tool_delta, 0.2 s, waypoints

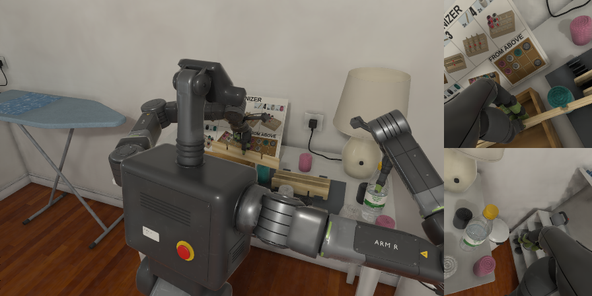R 453 506 692, -1 100 0, 88 1 47, 96, tips 15 -12 123, 21 106 124, 4 106 125, -13 107 122, -28 104 102. L 69 592 1044, -4 99 -11, -29 -12 -95, 0, tips 14 -42 123, 23 -46 124, 5 -50 124, -10 -43 56, -22 -42 51. Camera 738, -2 48 88, 100 4 0

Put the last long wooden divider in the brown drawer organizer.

R500500500t500500500 L470508502498500499500t506470484i496512493m500513492r500500500l500500500
